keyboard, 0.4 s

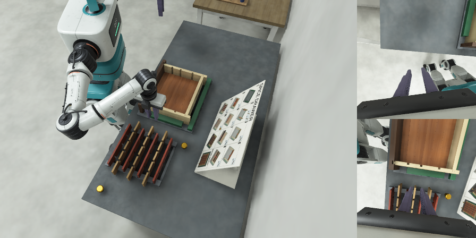R -116 890 537, 0 100 1, 93 0 -36, 24. L -100 825 1217, 0 100 -1, -13 0 -99, 34. Base. Camera 1021, 0 86 51, 100 0 0

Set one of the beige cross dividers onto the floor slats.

R> d6 f2 s88 z7
